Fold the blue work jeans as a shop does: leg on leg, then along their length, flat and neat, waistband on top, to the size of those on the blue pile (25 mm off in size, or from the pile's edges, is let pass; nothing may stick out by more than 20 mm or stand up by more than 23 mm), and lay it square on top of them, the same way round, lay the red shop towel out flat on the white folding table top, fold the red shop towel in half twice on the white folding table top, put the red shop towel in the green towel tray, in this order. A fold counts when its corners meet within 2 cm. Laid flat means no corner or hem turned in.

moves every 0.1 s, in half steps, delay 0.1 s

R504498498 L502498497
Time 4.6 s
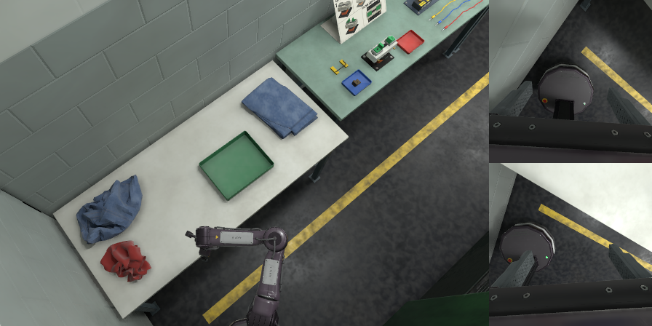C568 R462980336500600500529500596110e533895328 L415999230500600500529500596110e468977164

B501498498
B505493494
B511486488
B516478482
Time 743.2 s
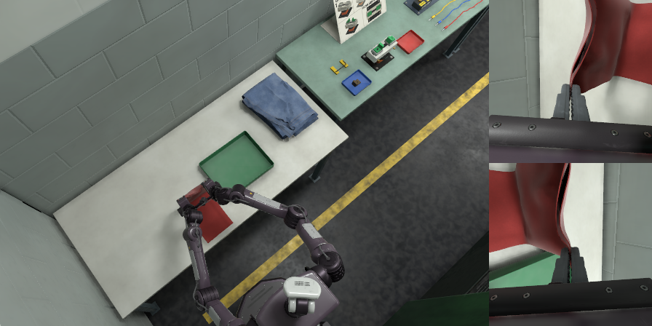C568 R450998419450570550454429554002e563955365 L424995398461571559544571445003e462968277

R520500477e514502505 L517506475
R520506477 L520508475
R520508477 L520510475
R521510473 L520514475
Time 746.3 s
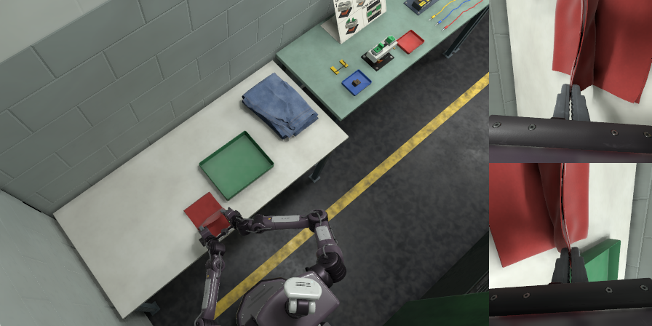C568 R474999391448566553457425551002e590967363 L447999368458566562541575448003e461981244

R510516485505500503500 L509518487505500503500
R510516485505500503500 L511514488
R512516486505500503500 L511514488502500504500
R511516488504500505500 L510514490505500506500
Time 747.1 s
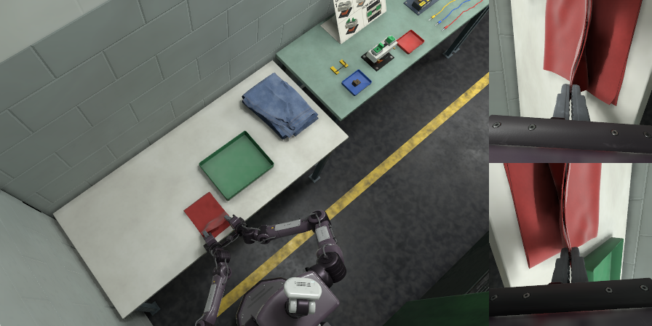C568 R479999386443558559462418544002e591969362 L451999364454558567536581454003e461982242

R510510490509500508500 L508514488510500507500
R508510491510500507500 L508512491510500507500
R508510491512500508500 L506508492509500508500
R507510493510500510500 L504508491510500510500
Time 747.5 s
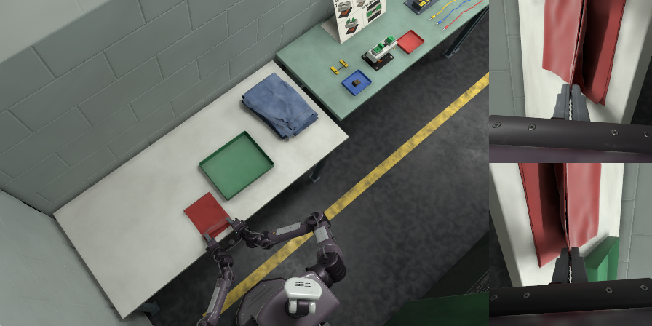C568 R480999384441552562466415539002e590970361 L453999362452551571532586459003e462982241

R507508493510500510500e483508493 L504510491510500510500
R507508493512500508500 L503510492512500508500
R504506493512500508500 L503508492512498508500
R502506494512502511500 L503508492510498510500
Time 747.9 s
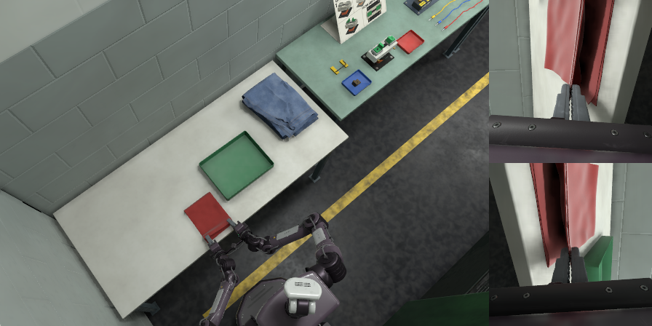C568 R482999383437541566473409531002e587972359 L454999360448541575525591468003e465984242

R503504495512502511500 L504506493512500511500
R503504495513500509500 L503504495512500511500
R502502497513500509500 L505504496510500510500
R502502497 L504502498508500506500
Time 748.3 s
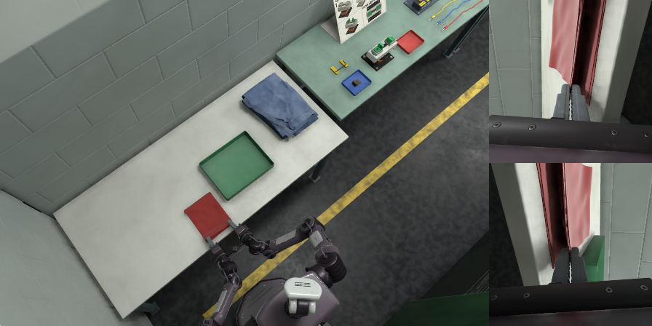C568 R482999382435532569479405524002e584975355 L454999359446532578519595475003e468986243

hold
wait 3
L501500498
hold
hold
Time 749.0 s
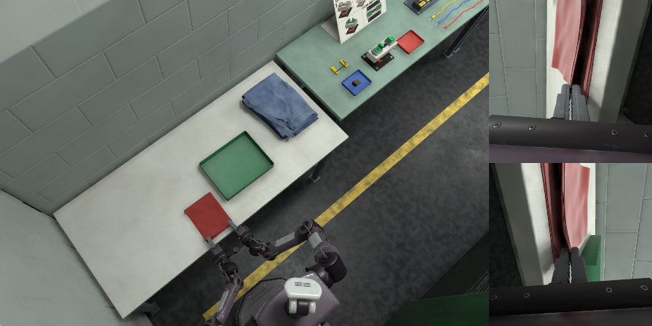C568 R482999382434528570481404521002e582977354 L455999359445528579517596478003e469987244

hold
R501494498502500501514 L500496500500500500506
R500492500 L500494500500500500513
R500492500 L500490500
R499490502 L501490498
